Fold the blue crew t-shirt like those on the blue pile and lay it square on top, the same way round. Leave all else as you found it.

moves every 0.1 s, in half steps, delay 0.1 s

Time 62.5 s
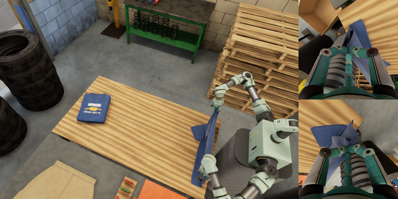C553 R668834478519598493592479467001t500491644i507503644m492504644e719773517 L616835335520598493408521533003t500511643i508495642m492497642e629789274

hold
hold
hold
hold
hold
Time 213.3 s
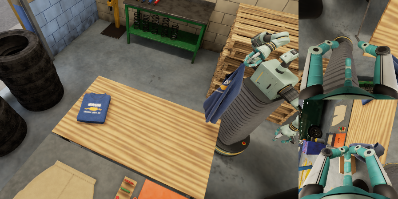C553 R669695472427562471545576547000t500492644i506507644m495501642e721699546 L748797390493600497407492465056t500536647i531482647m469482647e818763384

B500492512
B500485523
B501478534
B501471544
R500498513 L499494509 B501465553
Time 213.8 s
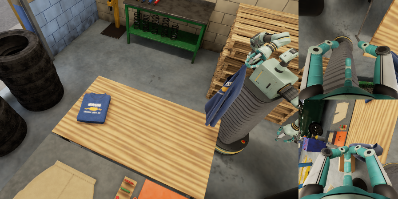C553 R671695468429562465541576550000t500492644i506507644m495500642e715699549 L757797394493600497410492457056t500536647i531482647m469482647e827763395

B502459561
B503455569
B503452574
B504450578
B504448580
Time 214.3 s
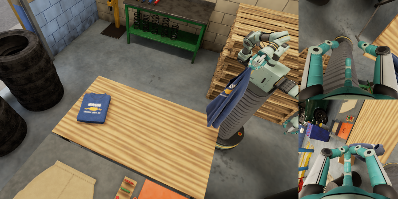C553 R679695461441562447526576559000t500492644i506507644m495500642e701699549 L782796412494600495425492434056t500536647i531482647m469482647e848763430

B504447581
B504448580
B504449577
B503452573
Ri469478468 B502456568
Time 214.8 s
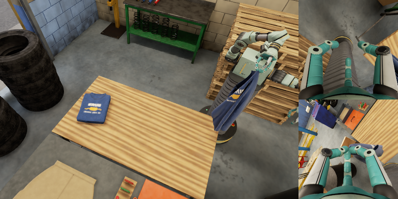C553 R688695456457562434510576564000t500492644i506507644m495500642e686699546 L800796436496600493445492417056t500536647i531482647m469482647e861763474

B502461561
B502466552
B501472543
B501479533
B500486522
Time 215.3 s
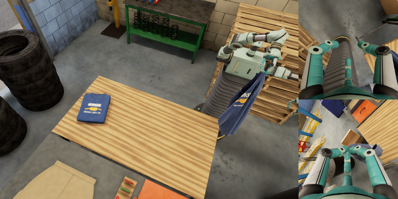C553 R696695453472562426496576565000t500492644i506507644m495500642e677700541 L810796457497600493463492407056t500536647i531482647m469482647e862763503

B500493511
B500495502
B500489498
B500479498
B501468498
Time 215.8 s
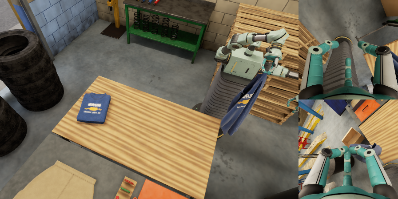C553 R696695453473562426495576565000t500492644i506507644m495500642e671699543 L809797459497600493465492407056t500536647i531482647m469482647e857763507

B501459496
B500450495
B500443495
B501438495
B501434495
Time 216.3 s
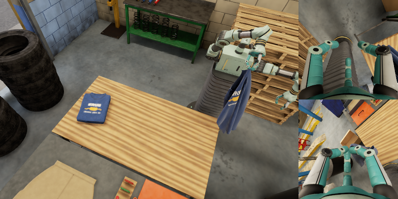C553 R664695465472562426497576565000t500492644i505507643m495500642e644699554 L778796468498600493463492407056t500536647i531482647m469482647e830763514

B500432494
B500431494
B501431494
B501433494
B500438495
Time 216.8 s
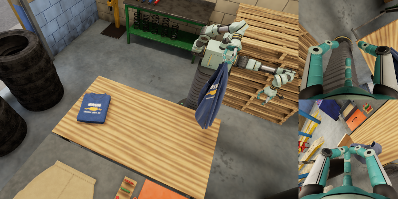C553 R632695477471562427498576565000t500492644i505507643m495500642e611699568 L746796479497600493461492408056t500536647i531482647m469482647e795763525

B500444495
B501450496
B501458496
B500468497
B500478498
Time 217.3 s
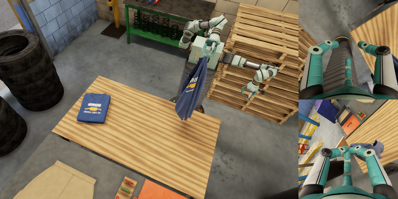C553 R604695489470562427499576565000t500492644i505507644m495500642e588699578 L718796488497600493460492409056t500536647i531482647m469482647e771763533

B500488499
hold
hold
hold
hold
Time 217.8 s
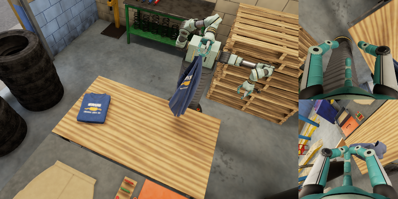C553 R601695490469562427499576565000t500492644i505507644m495500642e585699580 L715797489497600493460492409056t500536647i531482647m469482647e768763534

hold
hold
hold
hold
hold
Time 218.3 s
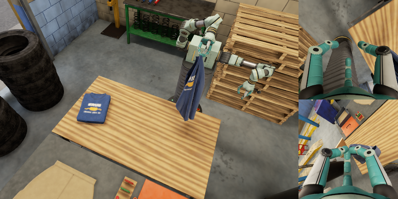C553 R600695490469562427499576565000t500492644i505507644m495500642e584699580 L714796489497600493459492409056t500536647i531482647m469482647e768763534

hold
hold
hold
hold
hold
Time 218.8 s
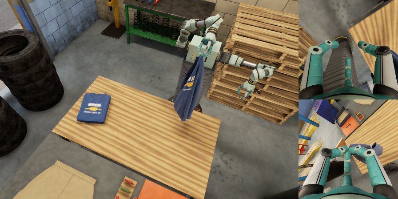C553 R601695490469562427499576565000t500492644i505507644m495500642e584699580 L715797489497600493460492409056t500536647i531482647m469482647e768763534

hold
hold
hold
hold
hold
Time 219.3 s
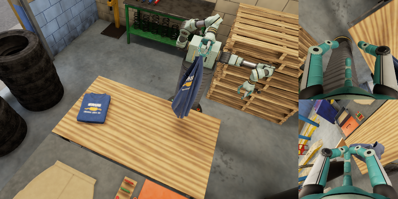C553 R601695490469562427499576565000t500492644i505507644m495500642e585699580 L715797489497600493459492409056t500536647i531482647m469482647e768763534

hold
hold
hold
R499498504
hold
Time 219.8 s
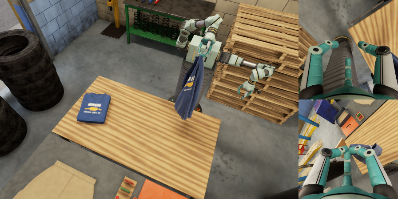C553 R601695490469562427499576565000t500492644i505507644m495500642e585699580 L715797489497600493459492409056t500536647i531482647m469482647e768763534

hold
hold
hold
hold
hold
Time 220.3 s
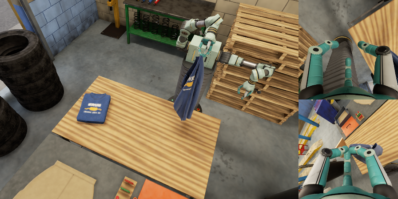C553 R601695490469562427499576565000t500492644i505507644m495500642e585699580 L715797489497600493460492409056t500536647i531482647m469482647e768763534

hold
hold
hold
hold
hold
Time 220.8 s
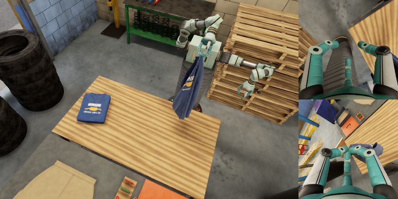C553 R601695490469562427499576565000t500492644i505507644m495500642e585699580 L715797489497600493460492409056t500536647i531482647m469482647e768763534

hold
hold
hold
hold
hold
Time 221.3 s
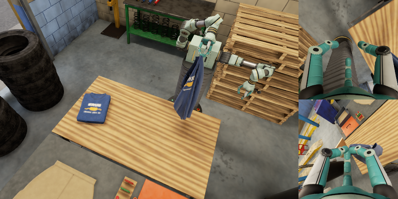C553 R601695490469562427499576565000t500492644i505507644m495500642e585699580 L715797489497600493460492409056t500536647i531482647m469482647e768763534

hold
hold
hold
hold
hold
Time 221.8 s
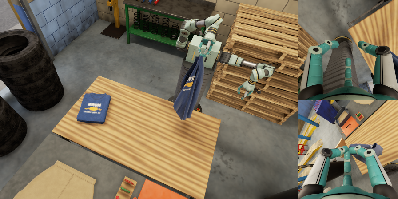C553 R601695490469562427499576565000t500492644i505507644m495500642e585699580 L715797489497600493460492409056t500536647i531482647m469482647e768763534

hold
hold
hold
hold
hold
R505498503500490500500
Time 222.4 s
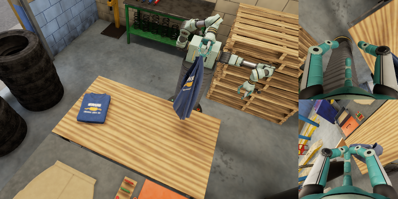C553 R601695490469562427499576565000t500492644i505507644m495500642e585699580 L715797489497600493460492409056t500536647i531482647m469482647e768763534

R512500498500482500500
R518502497500474500500
R519502494500472500500
R519502494500470500500
R519502494500470500500
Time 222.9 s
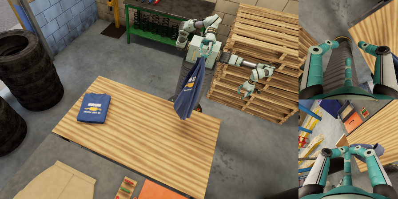C553 R605696488482562424487576564000t500492644i505507643m495500642e581701579 L715797489497600493460492409056t500536647i531482647m469482647e768763534

R521504493499470498500
R521502493497470499500
R519504494497470499500
R520502496498470501500
R519504494500470500500
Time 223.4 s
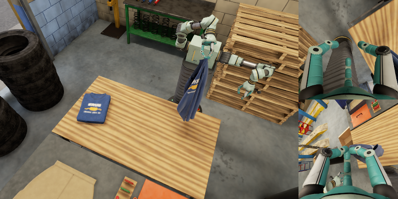C553 R609697486496561421476576560000t500492644i505508643m494499642e576703576 L715797489497600493460492409056t500536647i531482647m469482647e768763534

R521504493500470500500
R521502493500470500500
R521502493499470498500
R521502493499470498500
R521506493499470498500
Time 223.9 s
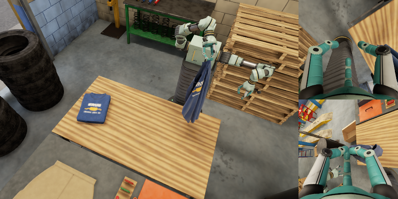C553 R615698484514562423464576554000t500492644i504508643m494499642e573706573 L715797489497600493460492409056t500536647i531482647m469482647e768763534

R519506492498472501500
R520506492498472501500
R520506492500470500500
R520506492500470500500
R520508492500470500500
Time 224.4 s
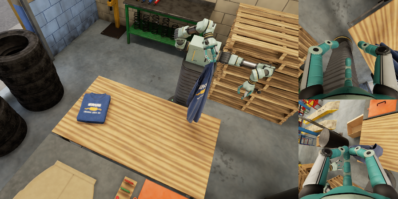C553 R619700481529562427453576545000t500492644i503508643m494499642e573710569 L715797489497600493460492409056t500536647i531482647m469482647e768763534

R520508492499470498500i472477469
R519508492499470498500
R519508494500470500500
R519508494498470501500
R521506493498470501500
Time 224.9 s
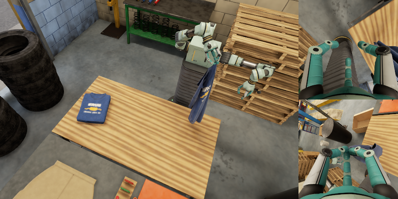C553 R624702479542562434446576536000t500492644i502508643m494499642e576713565 L715797489497600493460492409056t500536647i531482647m469482647e768763534

R520506492497472499500
R520506492499472498500
R515506495
hold
R502500506498496501500i473477470
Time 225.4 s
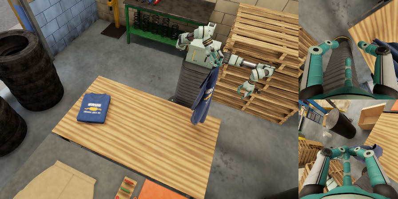C553 R628703477553561441441576527000t500492644i502508643m494498642e582715562 L715797489497600493460492409056t500536647i531482647m469482647e768763534

hold
hold
R498498507
hold
hold
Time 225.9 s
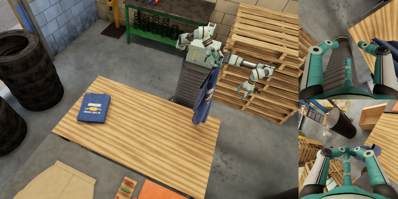C553 R627703477553561441441576526000t500492644i502508643m494498642e582715562 L715796489497600493459492409056t500536647i531482647m469482647e768763534

hold
hold
hold
R498498507500500500500
R498498507
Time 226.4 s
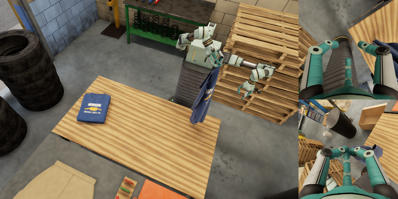C553 R628703477553561441441576526000t500492644i502508643m494498642e582715562 L715797489497600493460492409056t500536647i531482647m469482647e768763534

hold
hold
hold
hold
hold
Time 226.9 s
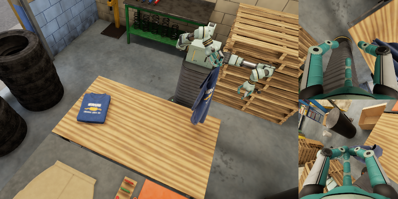C553 R628703477553561441441576526000t500492644i502508643m494498642e583714562 L715797489497600493460492409056t500536647i531482647m469482647e768763534

hold
hold
hold
hold
hold
hold
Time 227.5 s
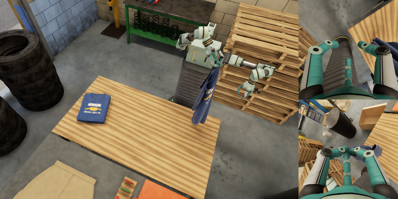C553 R628703477553561441441576526000t500492644i502508643m494498642e583714562 L715797489497600493460492409056t500536647i531482647m469482647e768763534

hold
hold
hold
hold
hold
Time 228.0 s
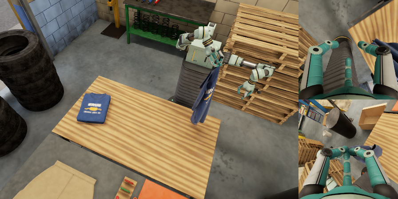C553 R628703477553561441441576526000t500492644i502508643m494498642e583715562 L715797489497600493460492409056t500536647i531482647m469482647e768763534

hold
hold
hold
hold
hold
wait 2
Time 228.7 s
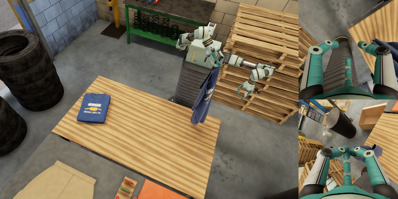C553 R628703477553561441441576526000t500492644i502508643m494498642e583714562 L715797489497600493460492409056t500536647i531482647m469482647e768763534

hold
R483514512
R467530516
R453544519
R448550520
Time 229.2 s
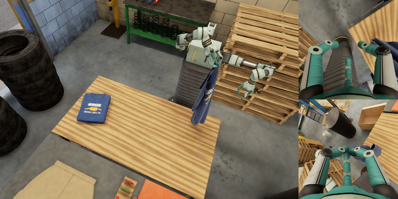C553 R623708478553561441441576526000t500492644i502508643m494498642e573717562 L715797489497600493460492409056t500536647i531482647m469482647e768763534

R448550522
R452552521
R455552522
R457552522
R455550522
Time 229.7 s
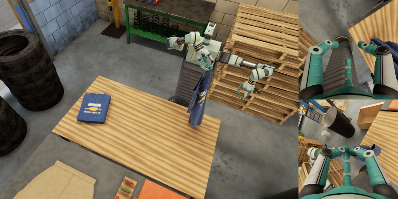C553 R615718481553561441441576526000t500492644i502508643m494498642e555726563 L715797489497600493460492409056t500536647i531482647m469482647e768763534

R452550521 L499498503
R446550523 L494504502
R444550524 L490510501
R440550523e443550511 L488514502
R440550523 L488518502
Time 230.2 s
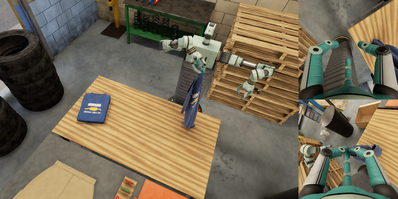C553 R603729485553561441441576526000t500492644i502508643m494498642e542734566 L714799489497600493460492409056t500536647i531482647m469482647e768763534

R438550523 L488518502
R439550525 L488518502
R439550525 L488518502
R439550525 L487518500500500500500
R438550523 L487518500
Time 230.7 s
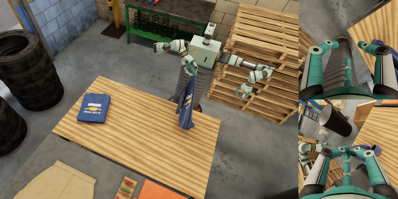C553 R593739488553561441441576526000t500492644i502508643m494498642e531744571 L712802488497600493459492409056t500536647i531482647m469482647e767764533

R438550523 L487518500
R440550523 L487518500
R438550523 L485520500
R439552525 L481522500500500500500
R437554528500502500500 L475526499
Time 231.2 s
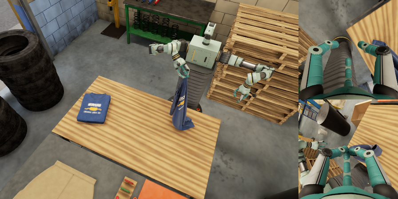C553 R581749492553561441441576526000t500492644i502508643m494498642e522753578 L709807488497600493460493409056t500536647i531482647m469482647e767765531

R438558530 L470530497502500499500
R439560532500504500500 L467532496
R439562532 L467532496
R438562530502504499500 L468532497500498500500
R438560530 L468532497
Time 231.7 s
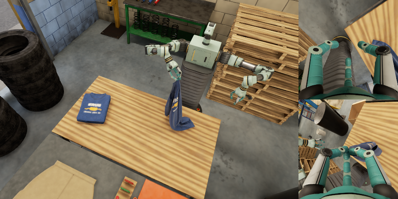C553 R567763497551561440442576528000t500492644i502508643m494498642e514762587 L702814486498600494460494409056t500536647i531482647m469482647e763765527

R440560529500504500500 L468532497
R440560529 L467532496502500499500
R438560530500504500500 L467532496
R438562530 L467532496
R436562528500504500500 L467532496
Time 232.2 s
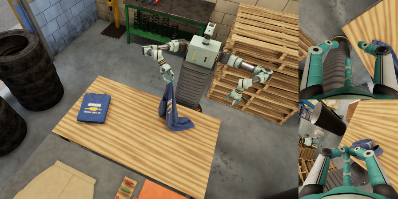C553 R556774502550561439442576529000t500492644i502508643m494498642e509771597 L697821485498600495460495408056t500536647i531482647m469482647e759765523

R438560530 L467532496500498500500
R440560529501504502500 L468532497
R440560529 L468532497
R440560529500504500500 L467532496502500499500
R439562527500504500500 L467532496
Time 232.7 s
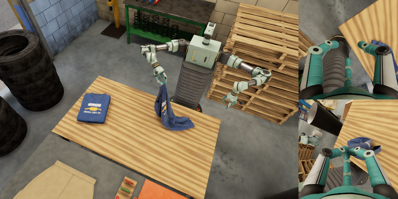C553 R544786507548562438443576531000t500492644i502508643m494498642e505777608 L690827484498600496461495408056t500536647i531482647m469482647e754766518

R439562527500504500500 L467532496
R439560527500506500500 L464534499
R440558529500508500500 L460534498e461504470
R442556529500510500500 L456536499500500500500
R442556530500512500500 L456536499
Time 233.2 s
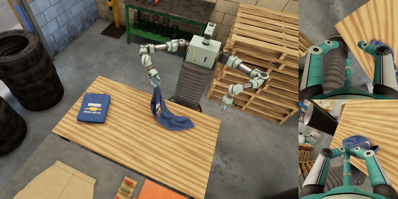C553 R531800512545562436444576533000t500492644i502508643m494498642e504783617 L681835483499600497461496408056t500536647i531482647m469482647e748768512

R442556530500512500500 L454536500502500499500
R444556530500512500500 L455536497
R444554530500512500500 L453536498
R444554530500512500500 L453538498
R446556529501512502500 L454538500
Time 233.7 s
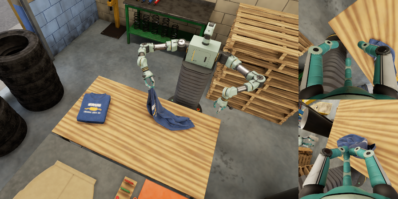C553 R519811517540561432448576538000t500492644i502508643m494498642e503786626 L672843482499600498461498408056t500536647i531482647m469482647e739771506

R446558529501512502500 L454538500502500499500
R448558529501512502500 L454538500
R446558529500512500500 L455538497
R446556527500512500500 L455538497
R446556527498512501500 L453538498
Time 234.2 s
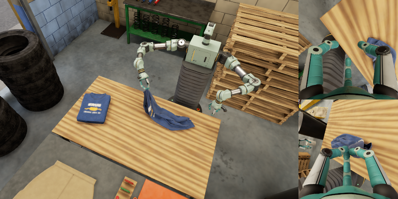C553 R509822522535562429450576542000t500492644i502508643m494498642e504789633 L664850481500600499461499408056t500536647i531482647m469482647e730775501

R446554527498512501500 L453536498
R448552527500512500500 L456534499502500499500
R462536520501510502500 L468524499
hold
R494506506
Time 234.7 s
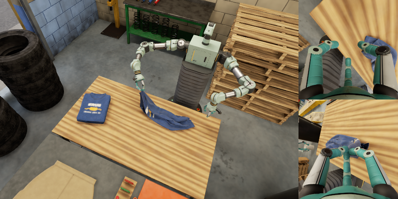C553 R499832526530562427453576545000t500492644i502508643m494498642e504791636 L656857481500600500461500408056t500536647i531482647m469482647e722779498

hold
R503498503500500500500
hold
R503496501
hold
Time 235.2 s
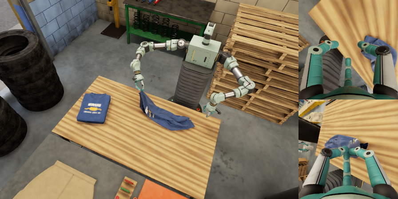C553 R499832526529562427453576545000t500492644i502508643m494498642e504791637 L655857481500600500461500408056t500536647i531482647m469482647e721779498

hold
R504494501 L504498501
R506494498 L506498500
R508494498
hold
R504496501
hold
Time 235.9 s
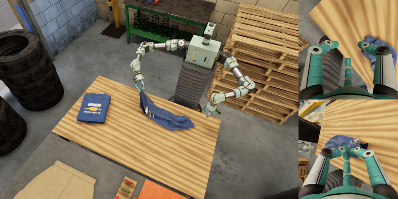C553 R500832526529562427453576545000t500492644i502508643m494498642e504791636 L656857480500600500461500408056t500536647i531482647m469482647e722779498

hold
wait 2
L475510508501496502500t500506500i505497500m495497500
L449524512501492502500
L426536519501490502500
L417540522500490500500
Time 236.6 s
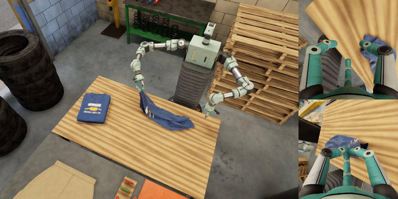C553 R500832526529562427453576545000t500492644i502508643m494498642e504791636 L650860482500600500464500407066t500541647i535480647m464479647e716781497

L412540521498490501500
L413540523498490501500
L415540522498490501500
L417540522501490502500
L417540522501490502500
